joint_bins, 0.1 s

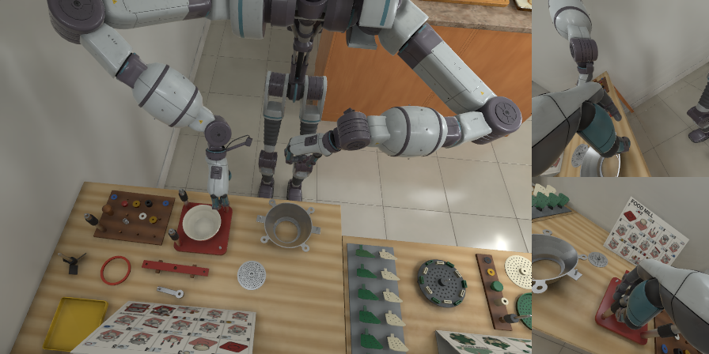R joints -53 129 31 133 26 -54 111, 529 -223 130, -1 2 -100, 100 -2 -1, 13, tips 15 42 152, 35 74 154, 8 75 154. L joints 76 52 -75 133 85 -60 -15, 414 24 225, -2 -2 -100, 2 100 -2, 23, tips 21 -28 153, 22 -88 154, 9 -54 93. Torso joints 544. Base. Camera 996 -63 1113, -50 -2 -87, -10 99 3

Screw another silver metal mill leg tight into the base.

130 130 127 127 130 130 124 0 125 122 129 130 130 129 128 131 129 128 128 128 128 128 128 128 50 128 128 128 128 128 128 128 128 128 128 128 128 128
